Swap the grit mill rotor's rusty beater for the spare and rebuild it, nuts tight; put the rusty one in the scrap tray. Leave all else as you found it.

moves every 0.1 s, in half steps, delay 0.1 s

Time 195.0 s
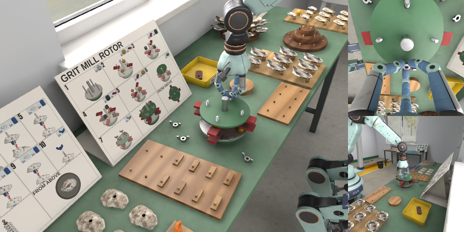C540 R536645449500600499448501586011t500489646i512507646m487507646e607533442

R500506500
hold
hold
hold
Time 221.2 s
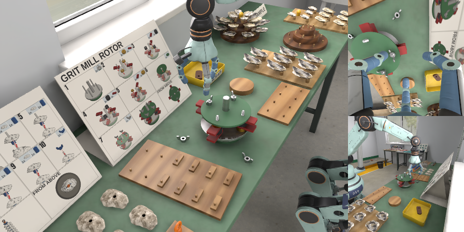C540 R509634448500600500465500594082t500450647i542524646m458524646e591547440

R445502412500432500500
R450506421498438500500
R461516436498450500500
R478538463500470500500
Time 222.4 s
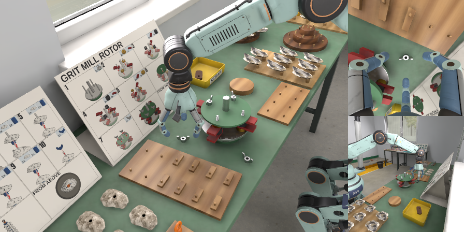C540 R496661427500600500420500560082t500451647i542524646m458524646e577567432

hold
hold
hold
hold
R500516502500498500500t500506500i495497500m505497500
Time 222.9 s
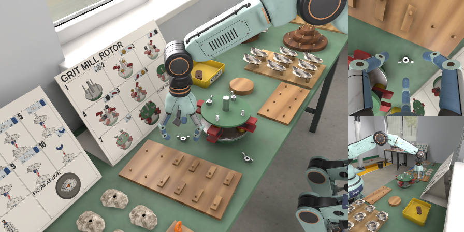C540 R497662427500600500420500560082t500451647i542524646m458524646e577567432

R500532502498494500500t500512500i489494500m511494500
R500536502t500512500
R502530500500498500500t500512500i490494500m510494500
R502518498t500513500i490494500m510494500
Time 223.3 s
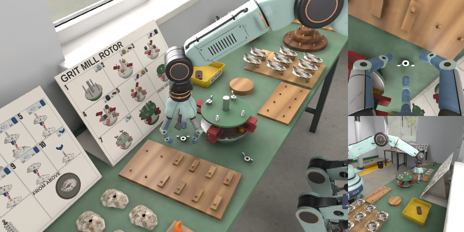C540 R497669428500600499418501558058t500463647i532519646m468518646e576570432

R500506498t500513500i490494500m510494500
Rt500513500i490494500m510494500
Rt500513500i490494500m510494500
Rt500512500i490494500m510494500
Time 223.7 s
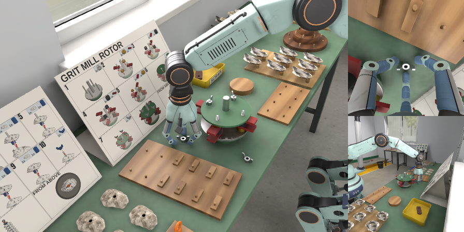C540 R497670428500600500418501558030t500479647i521512647m479512647e575570432

Rt500506500i489494500m510494500
Rt500505500i495497500m505498500
R500496500i495497500m505497500
R500480500t500505497i496498497m505498497
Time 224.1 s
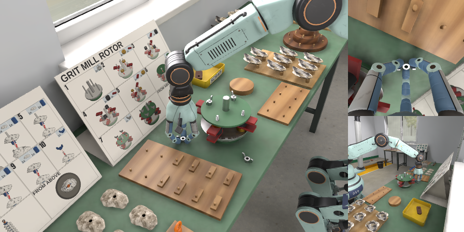C540 R497669428500600500418501558015t500486647i514507647m486508647e576570432

R500460500t500508495i491495494m510494494
R500438500t500509495i489495493m512493492
R500422500t500509496i489495494m512493493
R500416500t500509496i488494494m513492493
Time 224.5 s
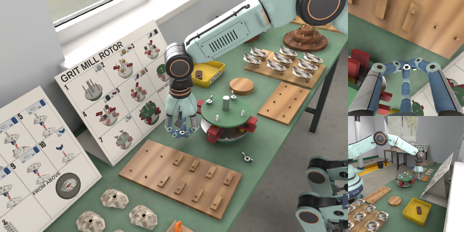C540 R497659428500600500418500558011t500488646i513507646m487507646e578564432

R500416500
R500416500i487494493
R504422499500496500500
R532444499500480500500i487495493
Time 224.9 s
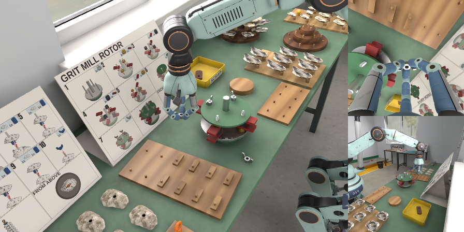C540 R497639428500600500418500557011t500488646i513507646m487507646e582558432

R564466495500462500500
R588484493500446500500
R596498492500440498500
R584514492500448498500
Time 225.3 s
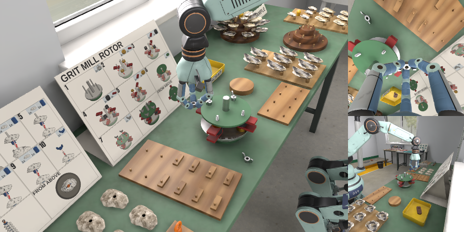C540 R514635426500600500403500524011t500489646i512507646m487507646e595541433

R564530493500460498500
R536536498500476498500
R514532500
R502518500
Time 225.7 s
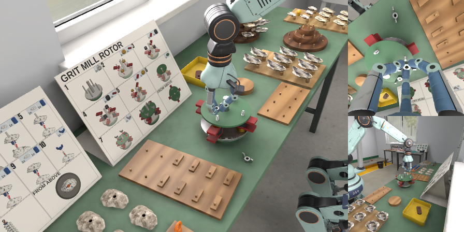C540 R523641425500600499400500504011t500489646i512507646m487507646e599538433

hold
Rm514493492
hold
hold
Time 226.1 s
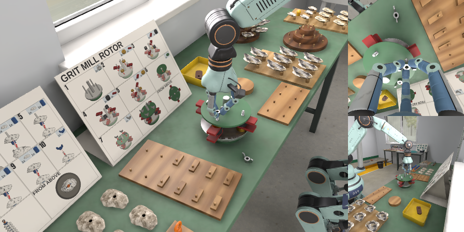C540 R523642425500600499400500505011t500489646i512507646m487507646e599538433

R500504500
R500508500
R500508500
R498508500
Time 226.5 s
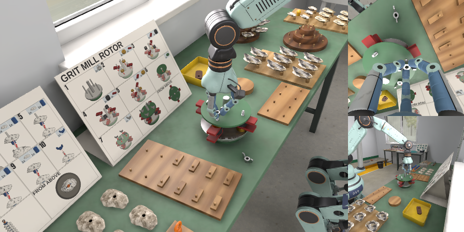C540 R523643425500600499400501505011t500489646i512507646m487507646e599538433

R498508500
R500508500
R500510500500500502500
R498510500
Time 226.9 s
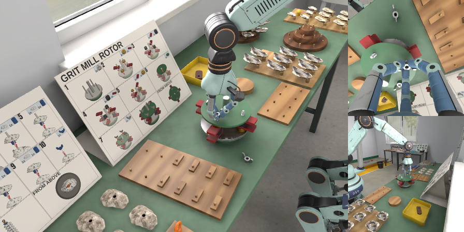C540 R523645425500600499400500505010t500489646i512507645m488506645e598539433

R498508500
hold
R500498500t500510495i487496494m514496493
hold
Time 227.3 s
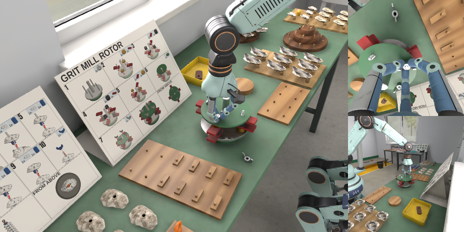C540 R523646425500600500400500505011t500488646i513507646m487506646e598539433

R498498500
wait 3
Rt500505498i492498497m508498497
Rt500501500i499500500m501500500
Rt500498500i502501500m498501500
Rt500496500i503502500m497502500
Rt500489500i508505500m492505500
Rt500477499i520513500m481512500
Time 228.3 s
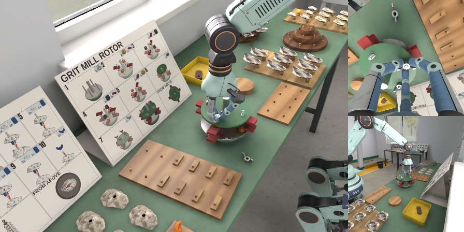C540 R523646425500600499400500505019t500483647i516508646m484508646e598539433

Rt500469499i532521498m473516500
Rt500474500i523515500m478514500
Ri513508500
Ri502501501
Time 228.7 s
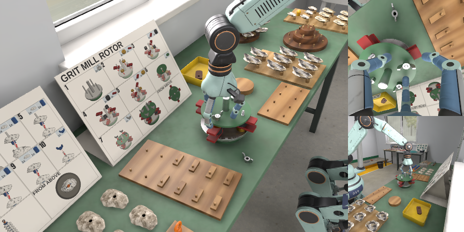C540 R523646425500600499400500505082t500452647i543525646m459524646e598539433

R498500498
R485496492
R471492487
R465490484
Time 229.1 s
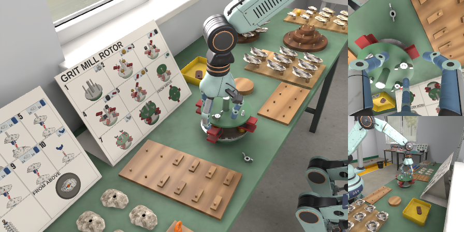C540 R520645424500600500400500505082t500451647i542525647m458525646e596541432

R461492484
R457494483
R451498488
R455502508
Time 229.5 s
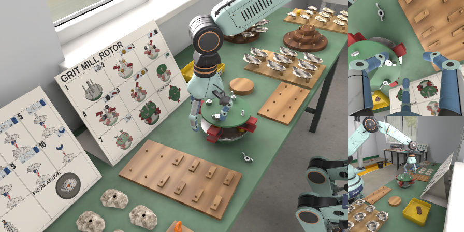C540 R509644421500600500400500505082t500451647i542525647m458525646e590547430

R460502529
R481500546
R505500552t500502500
R529500540t500503500
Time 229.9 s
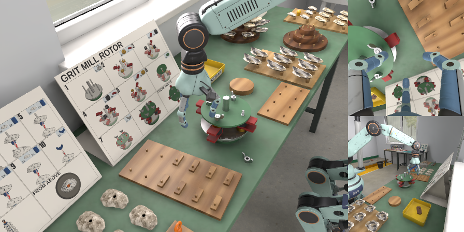C540 R507644430500600499400500505081t500452647i542525647m458525646e588550433

R546500523
R550500494
R540500471t500497500
R519500454t500496500
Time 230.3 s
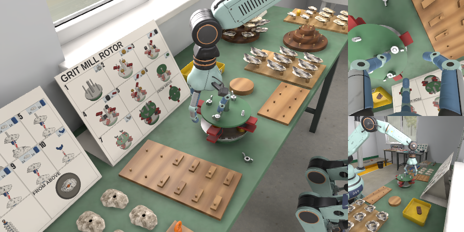C540 R515644429499600499400499505080t500454647i542525647m458525646e594543434

R494500450t500495500
R469500459
R452500480t500498500
R450502506t500501500
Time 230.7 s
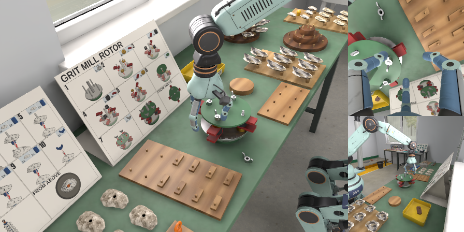C540 R510644421500600500400500504085t500447647i542525647m458525646e590547430

R459502531t500503500
R482500548t500505500
R507500552
R533500541t500505500
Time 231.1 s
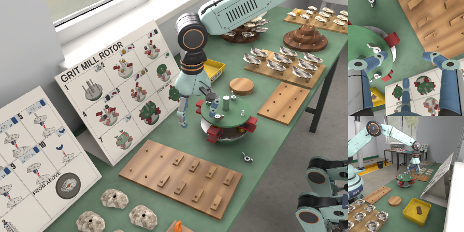C540 R507644430500600499400500505081t500453647i542525647m458525646e587550433

R548500520
R549500490
R539502467t500497500
R516502453t500495500
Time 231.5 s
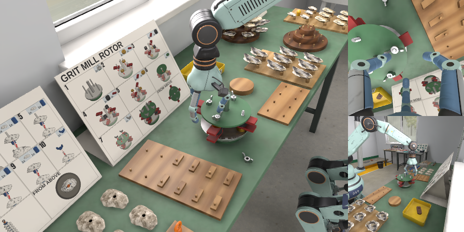C540 R516644427499600500400499505079t500455646i542525647m458525646e594543434

R492500451t500495500
R467500461t500496500
R452500482t500498500
R451502510
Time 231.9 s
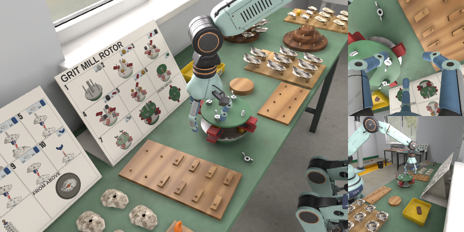C540 R510644421500600500400500504084t500448646i542525647m458525646e590548430

R461502533t500502500
R486502547t500504500
R510502551t500505500
R535500539t500505500
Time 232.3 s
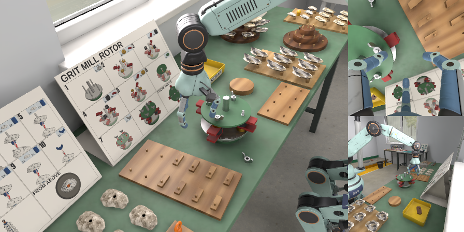C540 R506644429500600499400500505082t500451646i542525647m458525646e587550433

R550500518t500502500
R549500488
R539500465t500497501
R514500453t500496501
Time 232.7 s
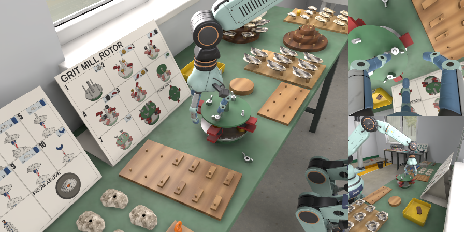C540 R516644427499600500400499505080t500454647i542525647m458525646e594543434

R490500451t500495501
R465500463t500496500
R451500484
R451500512
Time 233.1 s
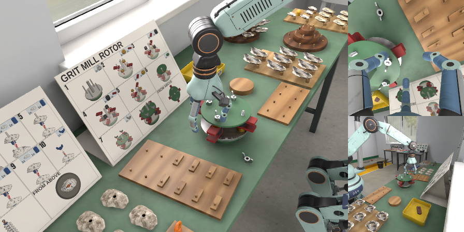C540 R510644421500600500400500504084t500447647i542525647m458525646e589548430

R463500536t500503500
R486500551
R512500551t500505499
R537502538t500504499
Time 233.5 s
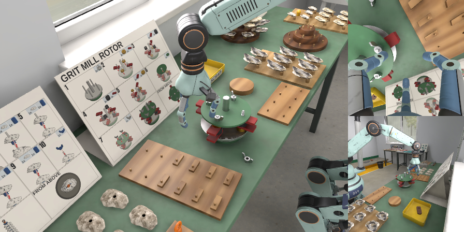C540 R507645429500600499400500505082t500452647i542525647m458525646e588550434

R551502516
R548500486
R537500464t500497501
R510500452t500496501
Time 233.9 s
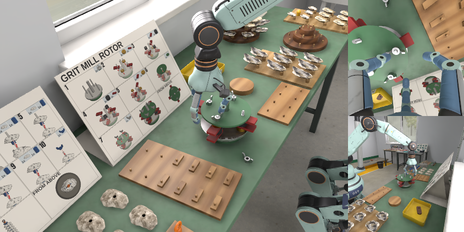C540 R516645427499600500400499505080t500454646i542525647m458525646e594543434

R486502450t500495501
R464502467
R452500490
R461500509
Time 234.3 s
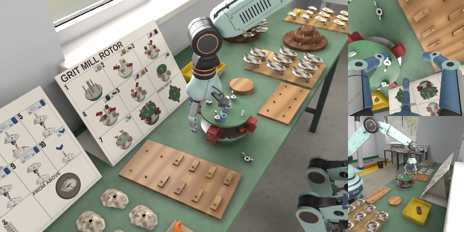C540 R510645421500600500400500504084t500447647i542525647m458525646e589548430

R475500518t500503500
R487500520t500504500
R491500520t500505500
R495500519
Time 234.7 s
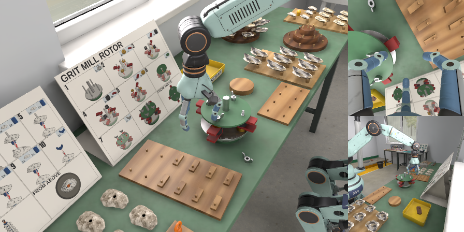C540 R506645425500600499400500505084t500448647i542525647m458525646e587551431

R499500518t500506499
R500500514
Rt500507499
hold
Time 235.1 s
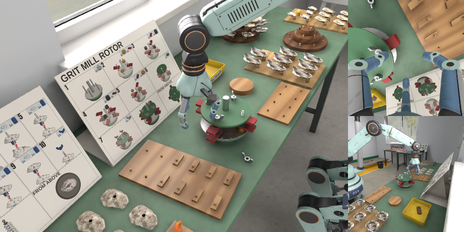C540 R506645426500600499400500506082t500451646i542525647m458525646e587551432

R499498508
hold
Rt500505500
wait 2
R498496498
R496490490
R498474490
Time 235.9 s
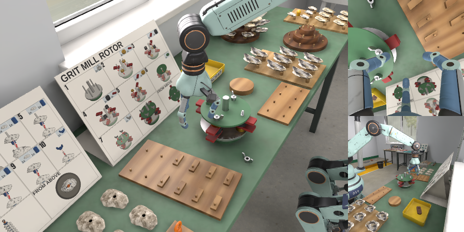C540 R506643425500600499400500505079t500455646i542525647m458525646e587551432

R507460493500494500500t500497500
R532456483500482500500t500496500
R559460466500470500500
R580476454500460500500
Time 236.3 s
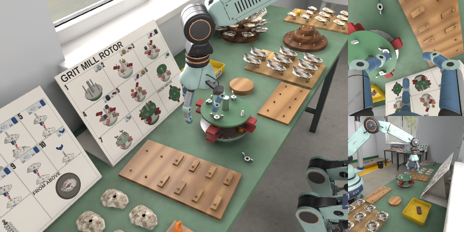C540 R512635421499600499400499493081t500452646i542525647m458525646e594543431

R591490448500454498500
R592498446500452498500
R590502446500452498500
R587506451500456498500
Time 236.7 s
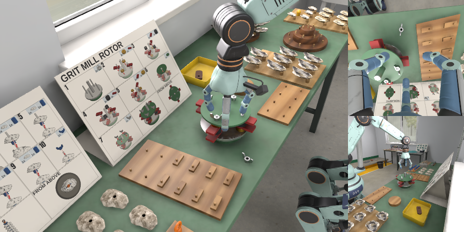C540 R532634409500600500409499459082t500452646i542525647m458525646e607532428

R578512457500460500500
R546534474500476500500
R515558491500492498500
R500570500
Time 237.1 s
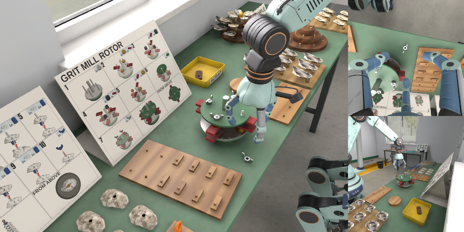C540 R543641403499600500418499442082t500451646i542525647m458525646e610529427

R498570502
R500568502
R500566500
R500554500
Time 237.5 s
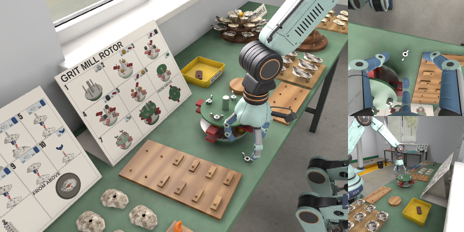C540 R542658404500600500418500442082t500451646i542525647m458525646e602535425

R500538500
R500520500
hold
hold
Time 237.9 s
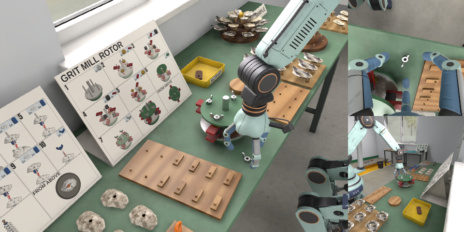C540 R542662404500600500418500443082t500451646i542525647m458525646e600537425

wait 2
R500516502500496500500t500512500i490494500m510494500
R503532504500492500500
R503538504t500512500i490494500m510494500
R500530502500498500500t500512500i489494500m510494500
